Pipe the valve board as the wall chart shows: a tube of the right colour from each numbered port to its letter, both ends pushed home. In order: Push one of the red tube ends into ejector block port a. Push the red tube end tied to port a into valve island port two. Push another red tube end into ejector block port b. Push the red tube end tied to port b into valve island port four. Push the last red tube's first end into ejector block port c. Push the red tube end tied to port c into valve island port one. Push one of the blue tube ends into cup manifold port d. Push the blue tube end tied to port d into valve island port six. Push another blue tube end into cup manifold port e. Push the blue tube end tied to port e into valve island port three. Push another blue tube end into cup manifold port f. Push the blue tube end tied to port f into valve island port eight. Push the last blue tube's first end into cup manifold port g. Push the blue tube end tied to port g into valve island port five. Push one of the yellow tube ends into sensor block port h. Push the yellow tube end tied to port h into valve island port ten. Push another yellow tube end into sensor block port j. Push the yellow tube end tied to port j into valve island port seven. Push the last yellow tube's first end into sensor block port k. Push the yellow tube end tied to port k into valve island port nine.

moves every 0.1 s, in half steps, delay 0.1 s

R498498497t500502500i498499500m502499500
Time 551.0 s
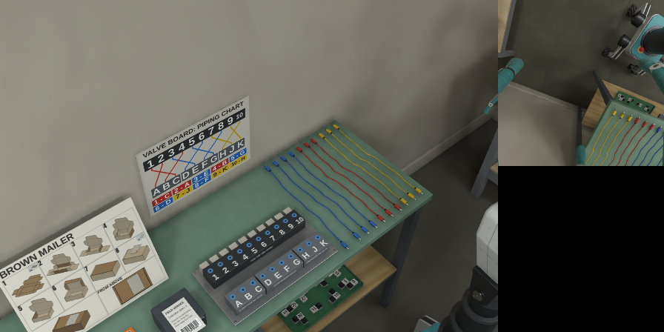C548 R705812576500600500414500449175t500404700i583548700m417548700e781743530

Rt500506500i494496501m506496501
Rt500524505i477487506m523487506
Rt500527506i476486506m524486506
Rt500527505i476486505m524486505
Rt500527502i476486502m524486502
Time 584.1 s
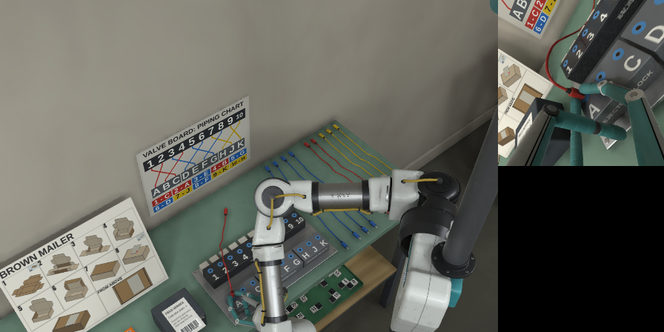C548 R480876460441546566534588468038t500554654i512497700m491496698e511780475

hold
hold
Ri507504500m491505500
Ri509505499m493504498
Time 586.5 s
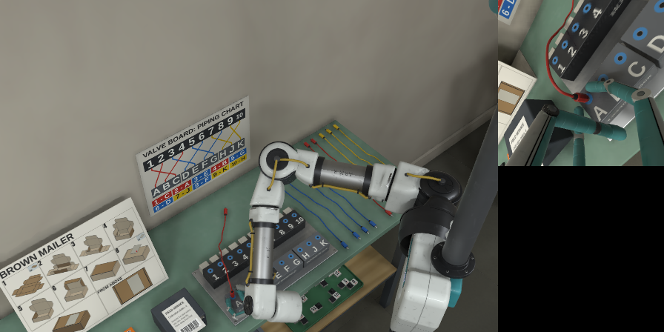C548 R480873461454573551551568448049t500554654i518504700m480508700e514768494

R492476510468500473500m503500500
R494478509470500477500i499502500
R494480506474500479500e536486562
R493484504478500481500e531492551
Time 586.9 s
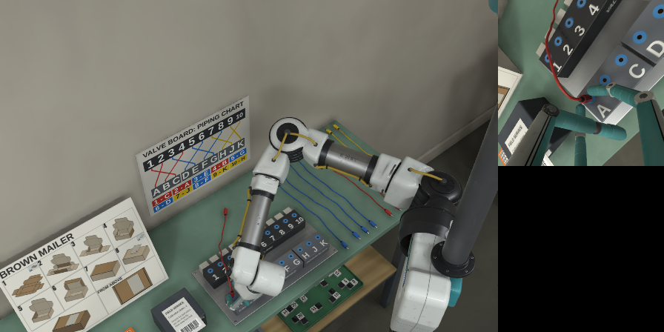C548 R479870462467587536560549437046t500554654i515509700m484508700e521763509

R495488503485500488500m500501500e522496533
R497494499491500494500e513502520
hold
hold
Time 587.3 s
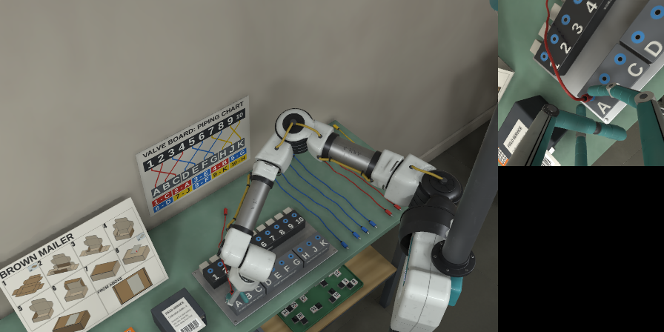C548 R479869462473592528563539433046t500554654i515509700m484509700e525762516

hold
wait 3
R503500498
R504500499
hold
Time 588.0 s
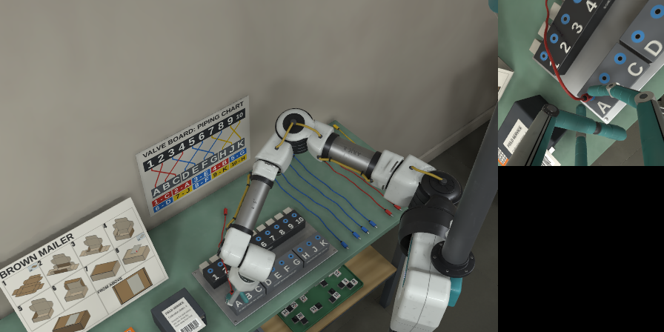C548 R479869462473592528563539433047t500554654i515509700m484509700e525762516

R502498499
hold
hold
Ri492495500m508495500
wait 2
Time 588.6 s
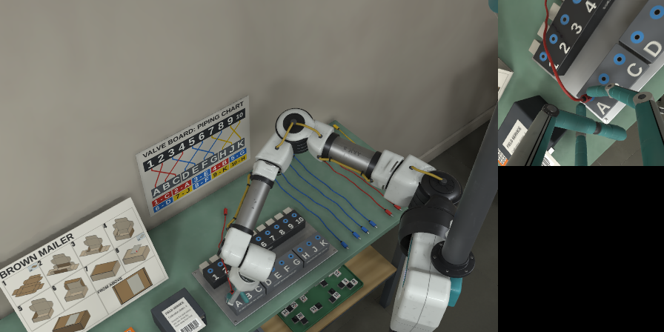C548 R479869462473592528563539433041t500554654i511507700m488507700e525762516

Ri495498499m506497499
Ri493498499m509497498
Ri491497498m512496496
Ri489497497m514496495
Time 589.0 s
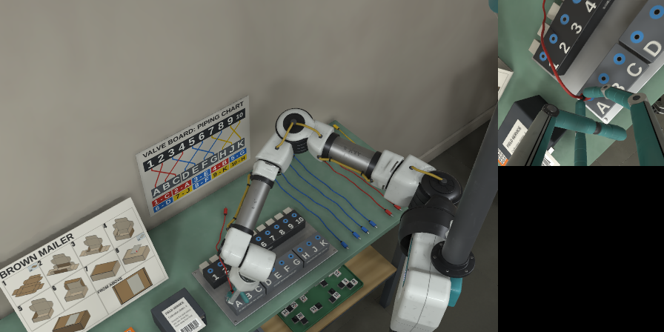C548 R479869462473592528563539433037t500554654i510504701m490505701e525762516

Ri487498496m516496494
Ri487499495m515497494
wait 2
R502504499
R502508496
R502510496
